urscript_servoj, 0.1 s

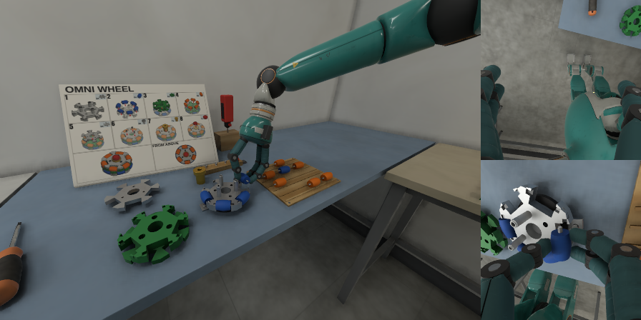R joints 66 76 -73 93 -67 62 -57, 443 -294 56, -6 41 -91, -22 -90 -39, 17, tips 0 -18 145, 12 16 146, -12 17 146. L joints 128 79 -78 102 -54 109 -33, 361 240 452, 0 0 -100, 0 -100 0, 126, tips 0 75 145, 12 -74 147, -12 -74 147. Torso joints 482. Base. Head -40 26. Camera 179 -59 269, 69 -58 -43, -64 -77 0
servoj([1.1468, 1.3344, -1.2775, 1.6284, -1.1702, 1.0868, -0.9885]) # right
rq_move(220) # right
set_thumb([0.000, -0.018, 0.145]) # right
set_index([0.012, 0.016, 0.146]) # right
set_middle([-0.012, 0.017, 0.146]) # right
servoj([2.2312, 1.3751, -1.3664, 1.7800, -0.9383, 1.9023, -0.5786]) # left
rq_move(0) # left
set_thumb([0.000, 0.075, 0.145]) # left
set_index([0.012, -0.074, 0.147]) # left
set_middle([-0.012, -0.074, 0.147]) # left
set_torso([0.482])
set_base([0.000, 0.000, 0.0000])
set_head([-0.6987, 0.4479])

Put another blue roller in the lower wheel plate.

servoj([1.1418, 1.3261, -1.2781, 1.6181, -1.1688, 1.0855, -0.9939]) # right
rq_move(250) # right
set_thumb([0.000, -0.008, 0.142]) # right
set_index([0.012, 0.009, 0.144]) # right
set_middle([-0.012, 0.009, 0.144]) # right
set_base([0.000, 0.000, -0.0001])
